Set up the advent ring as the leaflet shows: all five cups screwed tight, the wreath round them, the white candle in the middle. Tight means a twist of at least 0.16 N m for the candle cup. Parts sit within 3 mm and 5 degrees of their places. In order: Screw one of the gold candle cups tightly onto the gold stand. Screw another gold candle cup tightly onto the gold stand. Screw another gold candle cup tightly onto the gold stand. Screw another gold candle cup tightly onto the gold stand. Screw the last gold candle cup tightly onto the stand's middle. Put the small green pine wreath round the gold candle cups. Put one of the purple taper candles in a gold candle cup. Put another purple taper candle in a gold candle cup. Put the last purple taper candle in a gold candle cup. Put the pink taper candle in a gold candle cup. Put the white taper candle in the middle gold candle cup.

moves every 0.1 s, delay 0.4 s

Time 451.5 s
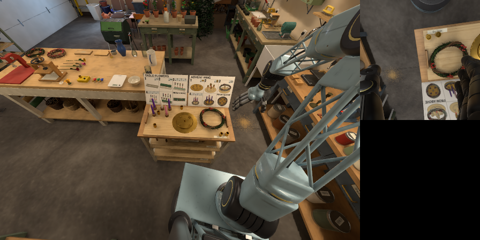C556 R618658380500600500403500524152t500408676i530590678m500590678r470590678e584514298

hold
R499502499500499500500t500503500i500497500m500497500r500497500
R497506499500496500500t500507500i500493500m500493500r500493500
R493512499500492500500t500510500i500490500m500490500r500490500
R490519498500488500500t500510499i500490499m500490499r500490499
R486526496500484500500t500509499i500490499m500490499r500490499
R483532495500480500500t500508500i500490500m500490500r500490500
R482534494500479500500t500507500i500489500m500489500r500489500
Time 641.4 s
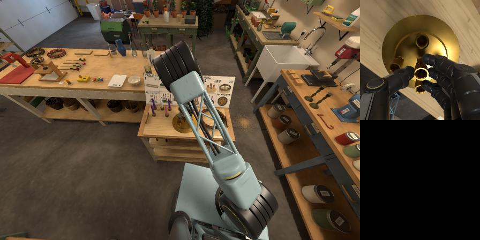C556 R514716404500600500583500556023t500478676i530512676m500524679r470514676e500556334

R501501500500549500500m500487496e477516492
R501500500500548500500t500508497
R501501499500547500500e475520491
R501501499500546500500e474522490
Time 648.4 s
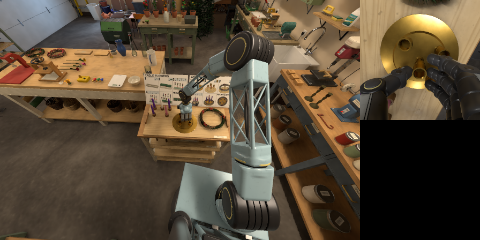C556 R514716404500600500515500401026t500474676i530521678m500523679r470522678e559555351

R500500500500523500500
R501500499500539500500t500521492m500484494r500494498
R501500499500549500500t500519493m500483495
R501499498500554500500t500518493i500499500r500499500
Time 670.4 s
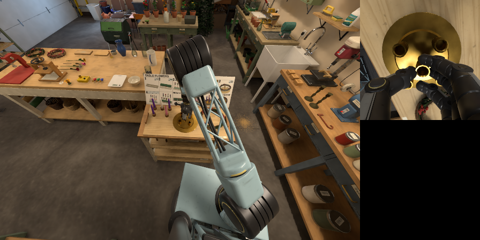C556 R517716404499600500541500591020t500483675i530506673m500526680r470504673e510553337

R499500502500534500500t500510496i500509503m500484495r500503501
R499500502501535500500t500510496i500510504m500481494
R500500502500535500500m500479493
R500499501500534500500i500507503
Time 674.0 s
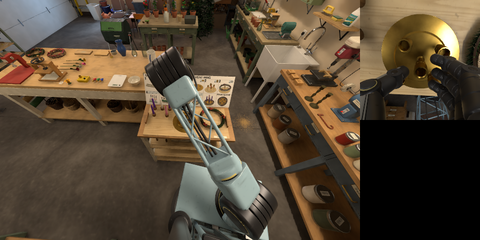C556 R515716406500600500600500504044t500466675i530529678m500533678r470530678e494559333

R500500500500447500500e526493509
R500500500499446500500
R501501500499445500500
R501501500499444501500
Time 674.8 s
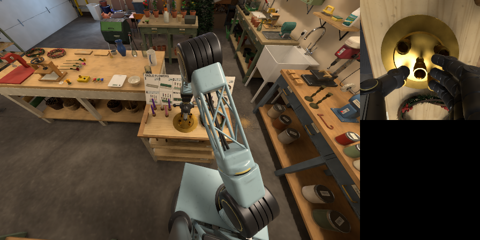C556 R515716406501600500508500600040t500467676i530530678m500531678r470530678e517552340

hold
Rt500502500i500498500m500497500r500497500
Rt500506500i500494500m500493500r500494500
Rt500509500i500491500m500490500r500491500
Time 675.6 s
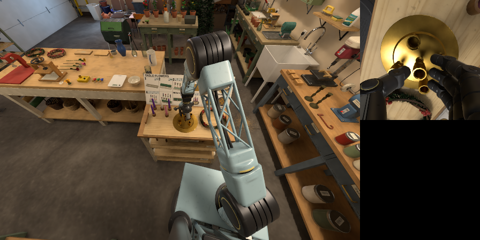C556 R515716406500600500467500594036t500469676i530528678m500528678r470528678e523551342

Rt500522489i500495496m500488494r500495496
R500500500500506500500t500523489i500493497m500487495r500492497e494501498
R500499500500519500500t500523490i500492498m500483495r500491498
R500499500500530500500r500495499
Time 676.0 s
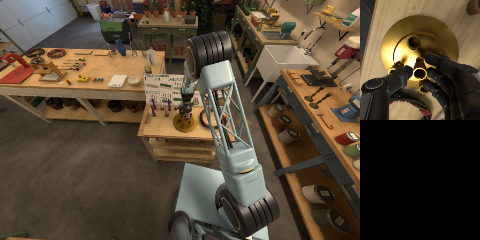C556 R515716406500600500467500594025t500475677i530517678m500523680r470517678e523551342

R501499500500534500500t500521492m500480494
R502500501500534500500i500498500m500478493r500498500
R501500501500534500500i500498500m500476493
R500500501500534500500m500476492r500498500
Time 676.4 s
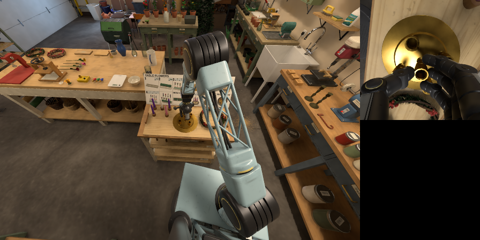C556 R515716406500600500477500597023t500478674i530512674m500525678r470512674e521551341

R499500502500534500500
R499500502500534500500
R497500503500534499500e476508493
R496500504500534499500t500519492
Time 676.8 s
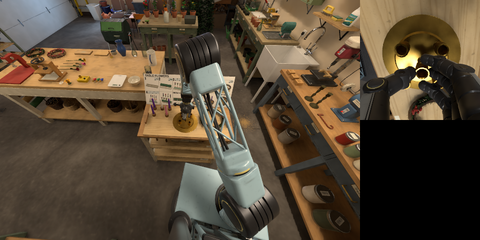C556 R515716405500600500530500595022t500481674i530509674m500526679r470508674e515552339

R495500506500534500500t500521491m500481494
R497500506501534500500
R499500504501534500500t500522491i500498500m500478493r500499500
R500500503500534500500
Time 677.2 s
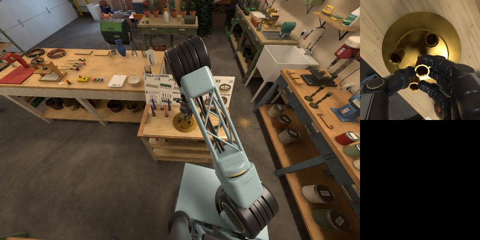C556 R516716405500600499570500572021t500481674i530508674m500525679r470507674e508554337

R500500504500534500500e481510495
R501500506501534500500t500518492m500476492e481511495
R501500507501534500500i500501500m500479493r500501500e483511496
R502500508501535500500t500516493i500502501e484511496
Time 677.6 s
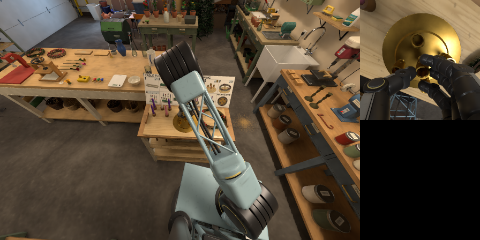C556 R515716405500600500595500532022t500482674i530507674m500527680r470507674e501556335

R503500507500535500500t500515494i500503501m500479494r500502501
R503500504500534500500
R504500503501534500500t500514494
R505500504501532500500i500501500m500480493
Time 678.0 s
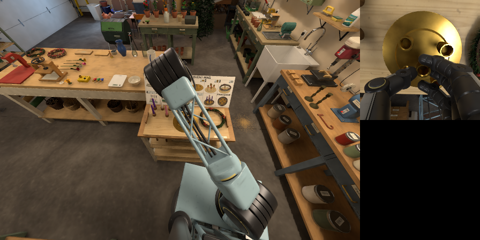C556 R514716405500600500599500486021t500483674i530506674m500528680r470507674e494560333

R505500504500527500500m500481494r500501500
R506500505500522500500
R507500504501518499500t500513494i500503501m500483494
R507500503501513499500m500482494r500501500e493506498
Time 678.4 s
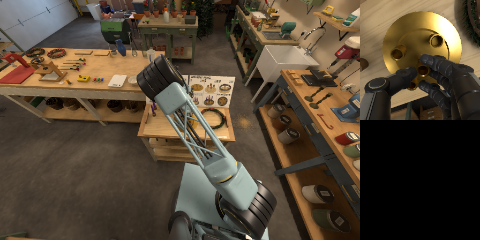C556 R514716406500600500585500447020t500483674i530508674m500526680r470508675e488564330

R507500502500507500500t500514494i500502501m500481494e496505500
R506500501500503500500t500516493i500499500m500480494r500499500e499502501
Rt500517493
Rt500517492
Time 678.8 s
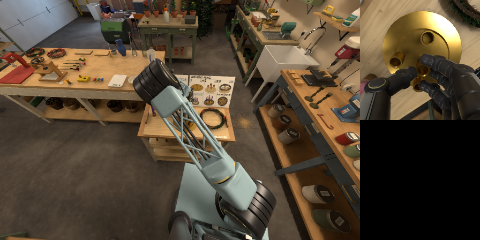C556 R514716406500600500564500423021t500483674i530508674m500527680r470509675e484566329

Rt500510496m500489497
Rt500501500i500501500m500499500r500501500
R505500501t500499500i500502500m500501500
Rr500502500
R504497500t500500499i500502500m500501499r500502500
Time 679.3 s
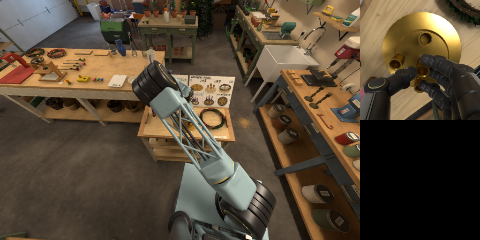C556 R514716406500600500560500420021t500482674i530509675m500527680r470508675e483567329

R504490498t500500499i500502500r500503500
R512484494501503501500t500497499i500505500m500505499r500505500
R527482489502507501500t500492499i500513502r500513502
R543488485503510502500t500487500i500517503m500507499r500518503
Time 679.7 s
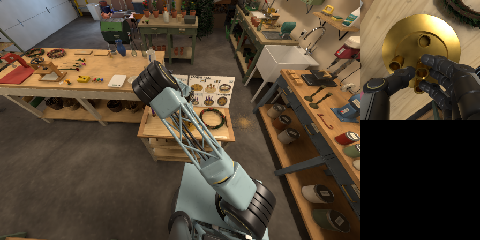C556 R514716407500600500559500420025t500479675i530510675m500528680r470509675e483567329

R554499482503513502500t500486501i500518503m500507499r500519503e527483509
R561507480503515502500t500487501i500517502m500509499r500517502e532488515
R564510479504516502500t500489501i500514501m500509500r500514501e536489518
R564509479505516502500m500505499e540489519
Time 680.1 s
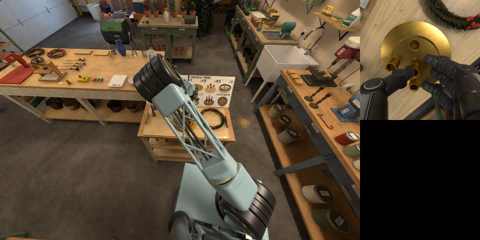C556 R522710404499600502554502416035t500474675i530518676m500532679r470518676e486562328

R563509478505516501500t500496500m500501500
R561509478504516501500
R559511479504515501500m500499500e541499519
R551511483504513500500
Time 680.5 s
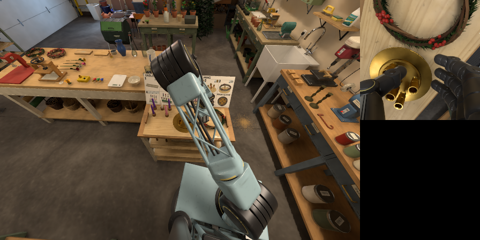C556 R544712397497600507537508408056t500461676i530536678m500540678r470536678e499555333

R535510487502509500500
R519506492501505500500
R508503497
hold
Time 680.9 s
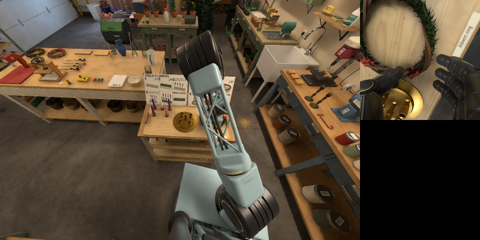C556 R569716388497599515515515402061t500457676i530540678m500541678r470540678e517552341

hold
R500506501
R501513501
R502522501e499519514
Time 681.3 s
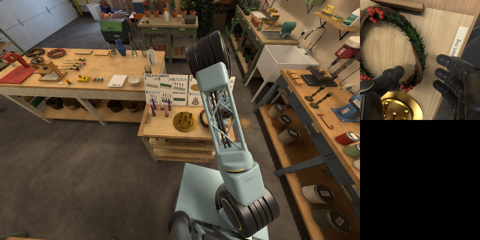C556 R579719384498598517507517402061t500457676i530540678m500541678r470540678e525554344

R502526501e499524516
R501524500
R500517500
R500508500
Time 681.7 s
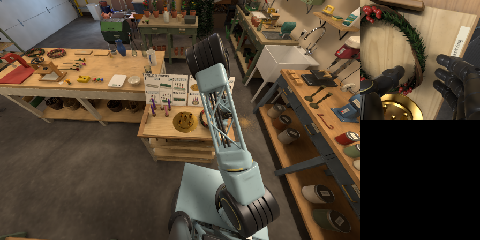C556 R580723384499599517507517402061t500457676i530540678m500541678r470540678e525556346

hold
hold
hold
Rt500503500i500496500m500496500r500496500
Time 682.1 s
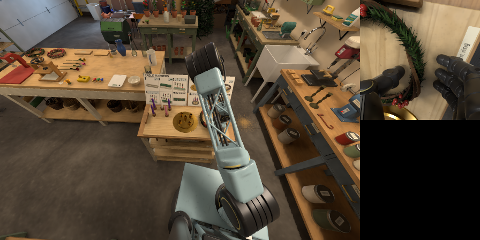C556 R580731384499599517507517402061t500457676i530540678m500541678r470540678e525564351

Rt500507500i500493500m500493500r500493500
Rt500510500i500490500m500490500r500490500
Rt500512500i500489500m500489500r500489500
Rt500512500i500489500m500488500r500489500
Rt500503500i500499500m500499500r500499500
R500500499t500508497i500498499m500498499r500498499
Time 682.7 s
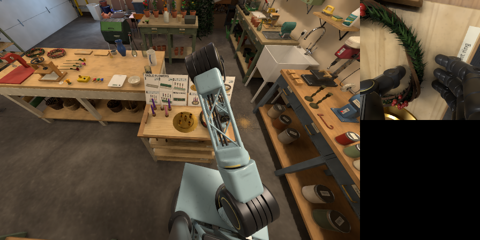C556 R580732385499599517507517402053t500460676i530536678m500537678r470536678e525565352

Rt500517493i500494497m500493497r500494497
R500496500t500523491i500489496m500488496r500490496
R500488500t500521492
R499476500500499500500t500523492i500486497m500485496r500488497
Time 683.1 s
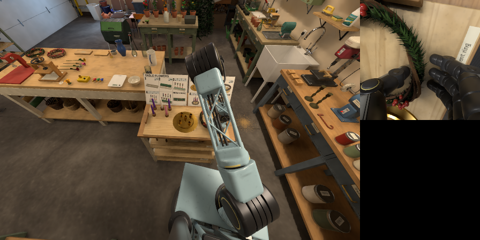C556 R580732385499598517507517402038t500468676i530528678m500529679r470527678e525565352

R498462501500498500500i500487497e498469479
R495455502500494500500m500487497e496464473
R489454502501487500500t500524491i500489497r500491498e496465471
R483461504501479500500
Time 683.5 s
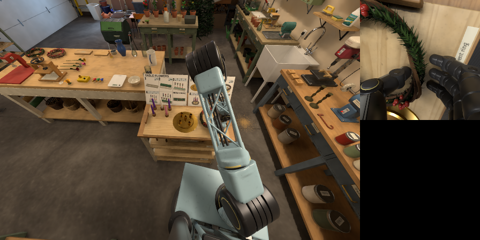C556 R580730384499599517507517402034t500471675i530527677m500528677r470526677e525563351

R478469505501473500500
R475478506500469501500
R475485507500467501500
R475490508501467501500e500494494
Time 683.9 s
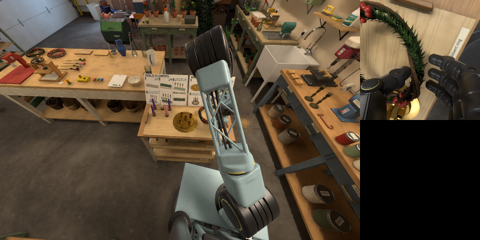C556 R578713385497598517516517403033t500470675i530525677m500526677r470524677e524549341

R474492507501468501500
R474492506501468501500
R474493506501468501500
R475494507500468502500
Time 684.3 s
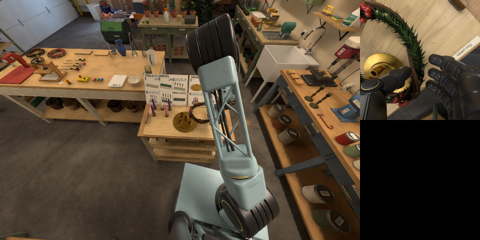C556 R566703388489598514560518422033t500471675i530525677m500527677r470524677e523541333

R474493508500468502500e498501499
R474493507500468502500
R474493506500468501500
R475492507500469501500
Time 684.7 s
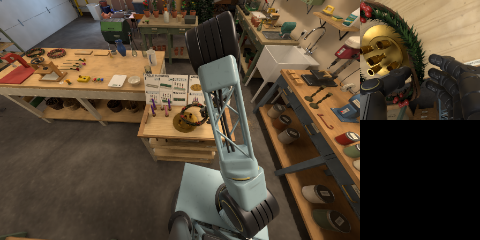C556 R555700390483598508589519458033t500471675i530525677m500527677r470524677e523539331

R474492508500469502500
R474493508500468502500
R474493508500468502500e493504502
R474493507499469501500e491505502
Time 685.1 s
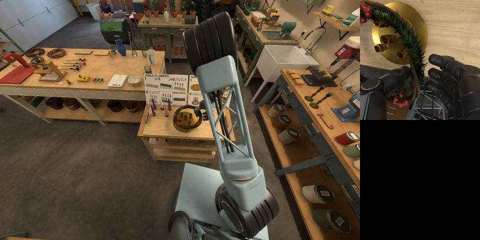C556 R545697393481598499598519502033t500471675i530525677m500527677r470524677e521540331

R473493507499469501500e492505501
R474493507499469501500e494505501
R475493507499469501500e494505501
R473492507499469501500e493505501
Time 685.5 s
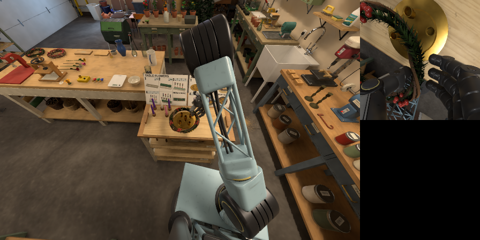C556 R535695396481598491589520541033t500471675i530525677m500527677r470524677e519540331

R472492507499469501500e491505501
R472492506499469501500e490505501
R473493505499469501500e490505500
R474493506499469501500e491506500
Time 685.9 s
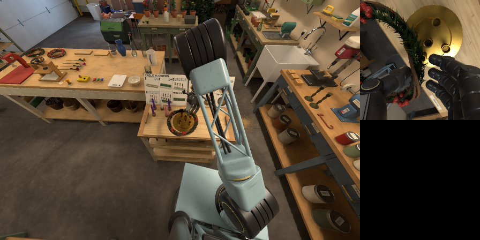C556 R523691399488598482558522579033t500471675i530525677m500527677r470524677e516542331

R474493507499469501500
R474493507499470500500
R474493506499470500500
R474495505499469500500
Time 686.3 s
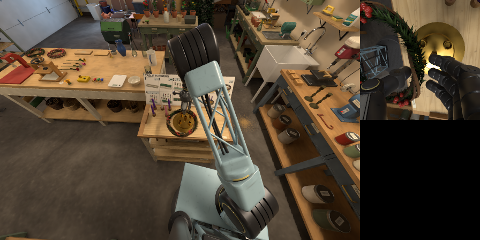C556 R512689402496597478517523596033t500471675i530525677m500527677r470524677e511544331

R476497505499469500500
R477501505499470499500
R480504504499470499500e487508499
R483509502499470500500e487508499
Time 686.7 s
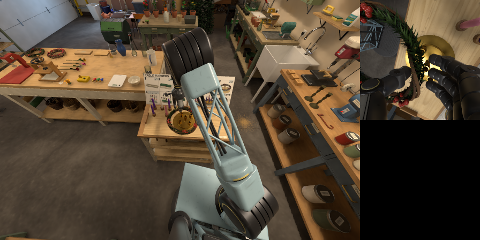C556 R503686405505597477479523595033t500471675i530525677m500527677r470524677e508546330

R486514502500470500500e490508501
R489520502500469500500
R492526501500469499500
R495531499500470499500
